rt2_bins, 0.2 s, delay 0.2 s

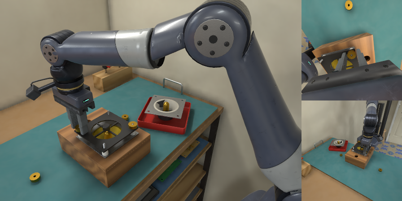R 557 236 122, 0 0 -100, 99 15 -1, 32. Camera 67 421 511, 62 -58 -53, -68 -73 0

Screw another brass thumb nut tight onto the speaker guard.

0 128 128 128 128 128 128 182
